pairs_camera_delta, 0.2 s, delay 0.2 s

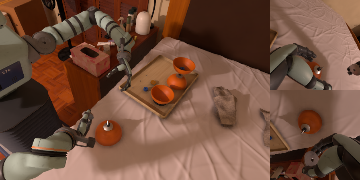R -162 93 550, 22 -68 70, -20 68 71, 37, tips 13 14 105, 18 63 105, 4 63 106. L -79 -33 665, -61 70 -37, -72 -68 -12, 69, tips 13 1 105, 18 -80 105, 3 -80 105. Base. Camera 687, 9 -67 -74

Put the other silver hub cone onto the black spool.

R: position x=+3 y=+1 z=+5 rotation rx=-9.7 ry=-1.7 rz=-11.4 grip=-15 thumb thumb_x=+0 thumb_y=+6 thumb_z=+0 index index_x=+0 index_y=-4 index_z=-1 middle middle_x=+0 middle_y=-3 middle_z=-1 | L: position x=+13 y=-19 z=+26 rotation rx=+0.1 ry=+0.1 rz=+0.1 grip=+2 thumb thumb_x=+0 thumb_y=+0 thumb_z=+0 index index_x=+0 index_y=+0 index_z=+0 middle middle_x=+0 middle_y=-1 middle_z=+0 | base forward=+0 left=+0 turn_left=+0.0
